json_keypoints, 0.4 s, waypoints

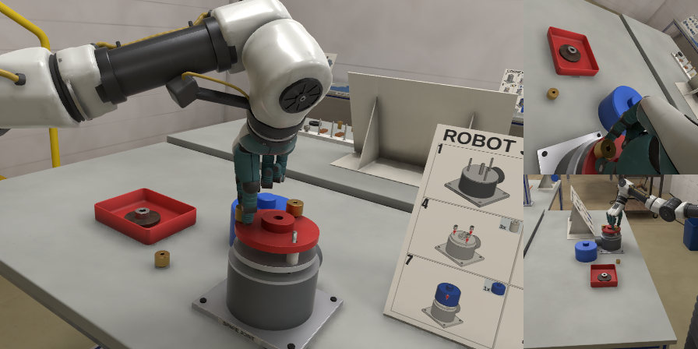R 497 -587 152, 0 0 -100, 70 72 0, 10, tips 15 29 124, 16 64 125, 6 44 71, -10 40 63, -21 40 56. Base. Camera 80 -902 387, 77 54 -33, 60 -80 8
{"arm": {"points": [497.7, -587.2, 272.2, 486.8, -597.9, 152.3, 507.6, -576.4, 152.2], "thumb": [15.1, 28.7, 124.3], "index": [15.7, 63.6, 125.4], "middle": [6.4, 43.7, 71.0], "ring": [-9.9, 40.0, 62.9], "little": [-20.8, 39.6, 56.5]}, "base": [0.0, 0.0, 0.000]}

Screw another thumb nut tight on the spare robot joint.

{"arm": {"points": [497.8, -587.4, 272.1, 490.0, -594.1, 152.1, 504.4, -580.3, 152.0], "thumb": [15.1, 34.7, 123.3], "index": [15.7, 58.4, 124.4], "middle": [6.5, 43.8, 66.0], "ring": [-9.9, 40.0, 58.9], "little": [-20.7, 40.0, 53.6]}}
